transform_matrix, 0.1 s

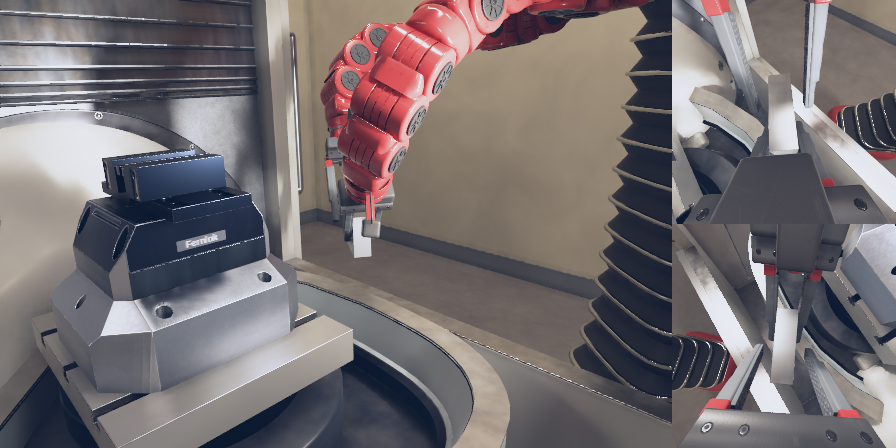R 613 231 207, -9 42 -90, 99 16 -2, 60. L 606 264 180, 8 -67 -74, -99 -15 2, 30. Camera 608 1045 432, 5 -96 -29, -100 -4 -3
right matrix: -0.132 0.987 -0.086 0.613 0.896 0.156 0.417 0.231 0.425 -0.022 -0.905 0.207; gripper: 0.060
left matrix: 0.127 -0.988 0.084 0.606 -0.727 -0.151 -0.670 0.264 0.675 0.024 -0.737 0.180; gripper: 0.030

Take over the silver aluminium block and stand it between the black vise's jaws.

right matrix: -0.133 0.987 -0.086 0.613 0.896 0.157 0.416 0.228 0.424 -0.022 -0.905 0.211
left matrix: 0.127 -0.988 0.085 0.606 -0.722 -0.151 -0.675 0.264 0.680 0.024 -0.733 0.182; gripper: 0.000
